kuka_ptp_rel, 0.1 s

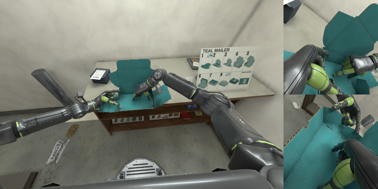R joints 62 25 -66 78 89 -67 -47, 506 -26 834, 1 1 -100, 1 100 1, 68, tips 16 -11 123, 15 101 125, 6 43 75, -10 41 66, -22 39 60. L joints 62 60 -96 101 49 15 106, 489 114 892, 0 -98 -17, -100 -1 10, 71, tips 15 12 123, 16 -104 124, 6 -44 74, -10 -40 67, -21 -39 60. Torso joints 385. Base. Head -4 49. Camera 99 -4 1351, 66 -5 -75, -7 -100 0

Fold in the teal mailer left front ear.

R: GRIP(52.7)
L: PTP_REL {A1 -0.57, A2 -0.32, A3 0.44, A4 -0.69, A5 -0.08, A6 0.79, A7 -0.79}
L: GRIP(71.7)
